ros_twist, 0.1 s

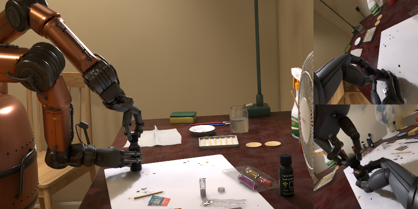R 522 -68 48, 69 68 -26, 70 -71 0, 27, tips 13 19 104, 20 58 105, 5 59 105, -8 36 46. L 523 -68 106, 0 0 -100, -50 -87 0, 20, tips 13 -23 104, 20 -55 105, 6 -55 104, -9 -36 47. Camera 722 -1500 503, -8 97 -21, 99 7 -8

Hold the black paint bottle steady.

right_twist: {linear: {x: 0.000, y: 0.000, z: 0.000}, angular: {x: 0.00, y: 0.00, z: 0.00}}
right_gripper: {position: 0.012}
right_thumb: {thumb_x: 0.000, thumb_y: 0.000, thumb_z: 0.000}
right_index: {index_x: 0.000, index_y: 0.000, index_z: 0.000}
right_middle: {middle_x: 0.000, middle_y: 0.000, middle_z: 0.000}
right_ring: {ring_x: 0.000, ring_y: 0.000, ring_z: 0.000}
left_twist: {linear: {x: -0.006, y: -0.001, z: -0.015}, angular: {x: 0.00, y: 0.00, z: 0.00}}
left_gripper: {position: 0.005}
left_thumb: {thumb_x: 0.000, thumb_y: 0.000, thumb_z: 0.000}
left_index: {index_x: 0.000, index_y: 0.000, index_z: 0.000}
left_middle: {middle_x: 0.000, middle_y: 0.000, middle_z: 0.000}
left_ring: {ring_x: 0.000, ring_y: 0.000, ring_z: 0.000}
